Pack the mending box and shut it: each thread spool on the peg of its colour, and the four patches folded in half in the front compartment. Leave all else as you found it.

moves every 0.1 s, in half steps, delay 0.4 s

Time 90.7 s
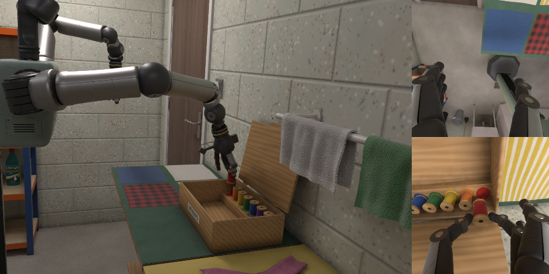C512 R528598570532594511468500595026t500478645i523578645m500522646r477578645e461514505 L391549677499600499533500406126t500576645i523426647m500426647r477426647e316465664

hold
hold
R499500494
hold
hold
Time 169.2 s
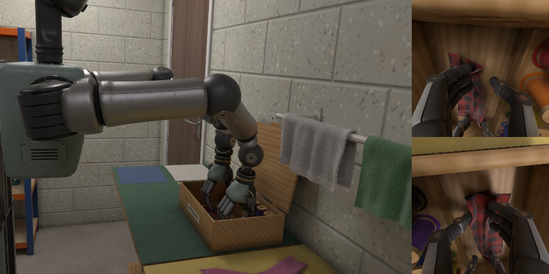C512 R528623511488599506406490467033t500473645i523524646m500525647r477525647e506517446 L515625550494599488594510531034t500526645i523475646m500475647r477476647e456517583

hold
hold
hold
hold
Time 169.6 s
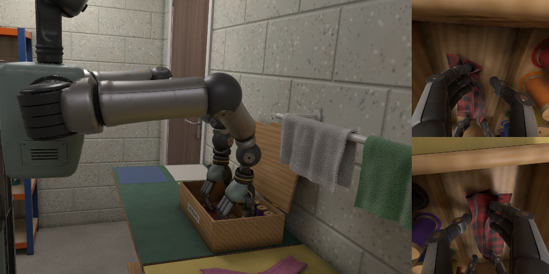C512 R528623511490599507406493467034t500473645i523525646m500525647r477525647e506516445 L515625550497599488595507531034t500527645i523475646m500475647r477475647e455516584

R498498500
hold
R498498500
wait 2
R498496500 L498496498
R498494500500502498500 L498492498502498498500
R498488498 L498488498
R498484498500500498500 L498484500
R498480500500500498500 L498480500500500498500
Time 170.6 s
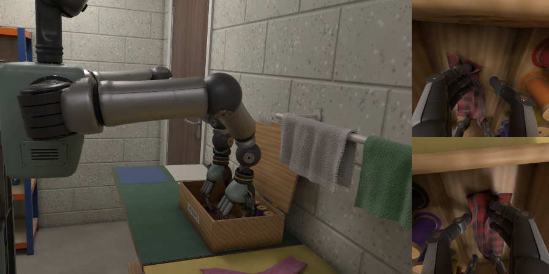C512 R528623511490599507406493467034t500473645i523525646m500525647r477525647e506516445 L515625550496599488595507531034t500527645i523475646m500475647r477475647e455516584

R498480500501500496500 L500478500501500496500
R500480500 L500480500503500496500
R500482498502502498500 L498482498
R500488498 L498486498500500498500
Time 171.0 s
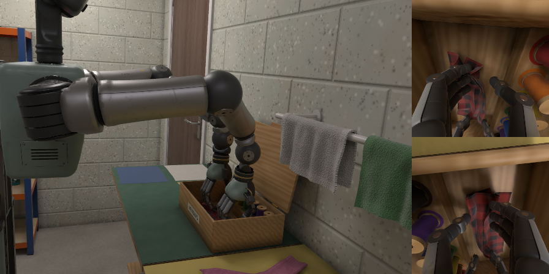C512 R528621511491599507406494467034t500473645i523525646m500525647r477525647e506514444 L515622550497599489594506532034t500527645i523475647m500475647r477475647e455515585

R498492498
L498496500
hold
hold
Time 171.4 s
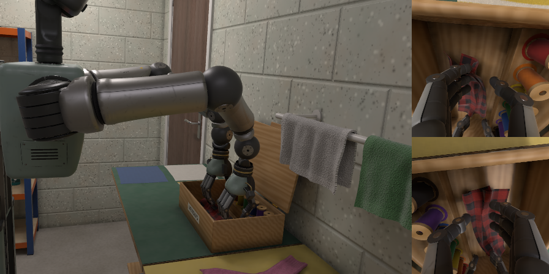C512 R529617511493599508405496468034t500473645i523525646m500525647r477525647e506512442 L515618550499600490595504532034t500527645i523475647m500475647r477475647e454512586

hold
Li500491501
Li500490502
Li500490501
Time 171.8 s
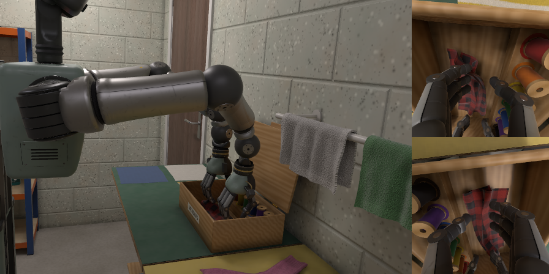C512 R529616511493599508405496468034t500473645i523525646m500525647r477525647e506512442 L515618550500600490595503532034t500527645i523475647m500475647r477475647e453512586

Li500490501
Li500490501
Li500490500
Li500490500
Li500491499
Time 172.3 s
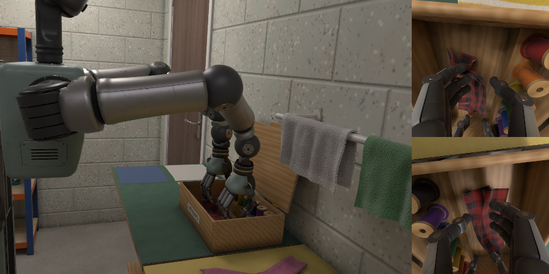C512 R529616511493599508405496468034t500473645i523525646m500525647r477525647e506512442 L515618550500600490595503532034t500527645i523464648m500475647r477475647e453512586

Li500491499
Li500492499
Li500493499
hold
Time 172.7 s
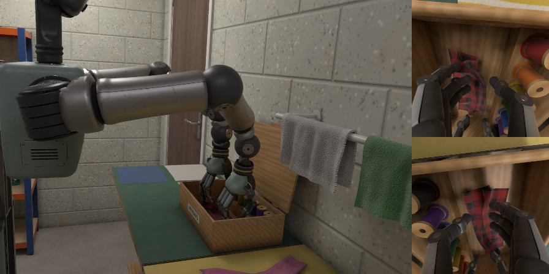C512 R529616511493599508405496468034t500473645i523525646m500525647r477525647e506512442 L515618550500600490595503532034t500527645i523452648m500475647r477475647e453512586

hold
Li500499499
hold
hold
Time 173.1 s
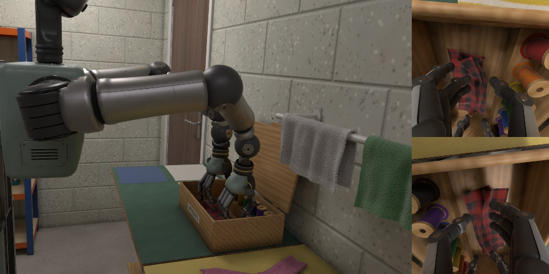C512 R529616511493599508405496468034t500473645i523525646m500525647r477525647e506512442 L515618550500600490595503532034t500527645i523444647m500475647r477475647e453512586

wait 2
Lt500494502i500501500m500491501r500491501
Lm500490501r500490501
Lt500493501m500490501r500490501
Lt500491500m500490501r500490501
Lt500490499m500490501r500490501
Lt500490498m500490500r500490500
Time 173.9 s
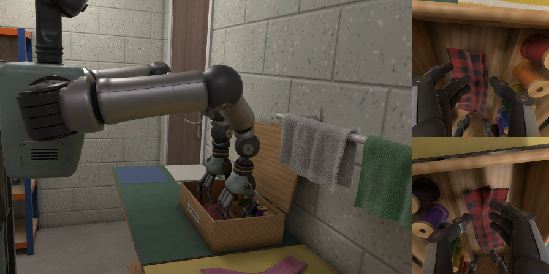C512 R529616511493599508405496468034t500473645i523525646m500525647r477525647e506512442 L515618550500600490595503532036t500525646i523443646m500471647r477471647e453512586

Lt500493499m500490500r500491500
Lm500491499r500492499
Lm500492499r500492499
Lm500493499r500493499
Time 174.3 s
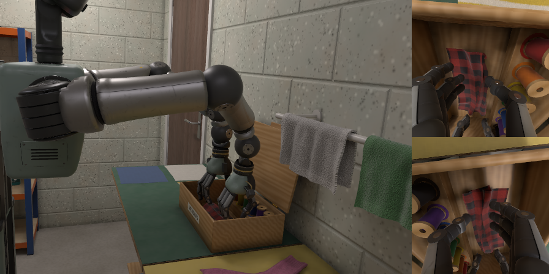C512 R529616511493599508405496468034t500473645i523525646m500525647r477525647e506512442 L515618550500600490595503532039t500515646i523443646m500459648r477459649e453512586

Lm500495499r500494499
Lr500496499
Rt500509500i500507500m500507500r500507500
Rt500507501i500510501m500510501r500510501
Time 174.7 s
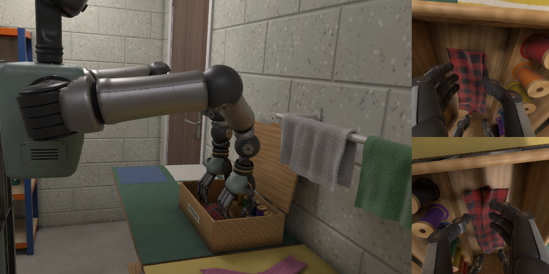C512 R529616511493599508405496468034t500473645i523525646m500525647r477525647e506512442 L515618550500600490595503532044t500510645i523443646m500448648r477449648e453512586

Rt500507501i500510501m500510501r500510501
Rt500508500i500510501m500510501r500510501
Rt500509500i500510501m500510501r500510501
Rt500509499i500510500m500510500r500510500
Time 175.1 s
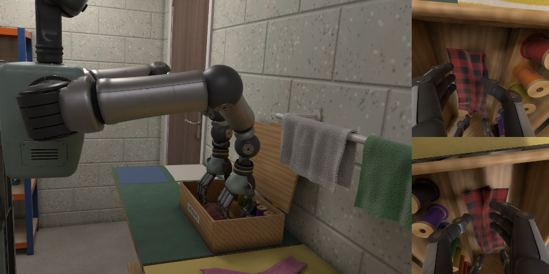C512 R529616511493599508405496468034t500476645i523528646m500528647r477528647e506512442 L515618550500600490595503532048t500510645i523443646m500445647r477445647e453512586

Ri500510500m500510500r500510500
Ri500510499m500510499r500510499
Ri500510499m500509499r500509499
Ri500508499m500508499r500508499
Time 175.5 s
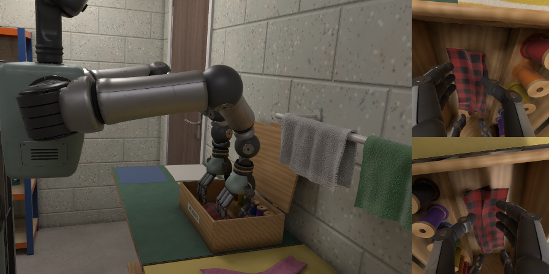C512 R529616511493599508405496468037t500485646i523540648m500540648r477540648e506512442 L515618550500600490595503532048t500510645i523443646m500445647r477445647e453512586

Rm500506499
hold
hold
R498500500498500498500 L496500497502500500500
